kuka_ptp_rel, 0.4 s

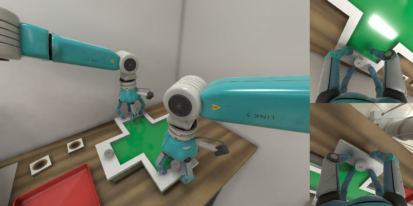R joints 64 3 -82 69 -116 77 127, 378 57 66, 0 1 -100, -68 73 0, 56, tips 0 -35 123, 34 0 123, 0 34 123, -34 0 123. L joints 57 40 -70 64 -106 72 -101, 532 284 73, 0 0 -100, -72 -69 0, 56, tips 0 35 123, 34 0 123, 0 -34 123, -34 0 123. Torso joints 598. Base. Head 22 31. Camera 160 33 395, 79 31 -52, 37 -93 0

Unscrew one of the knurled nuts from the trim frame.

R: PTP_REL {A1 -0.08, A2 0.07, A3 -0.06, A4 0.12, A5 -0.06, A6 -0.04, A7 0.06}
R: GRIP(56.6)
R: SET_thumb({thumb_x 0.0, thumb_y 0.7, thumb_z 0.9})
R: SET_middle({middle_x 0.0, middle_y 1.3, middle_z 0.2})
L: PTP_REL {A1 -0.12, A2 -0.13, A3 -0.06, A4 -0.25, A5 -0.05, A6 -0.20, A7 -0.12}
L: GRIP(56.1)
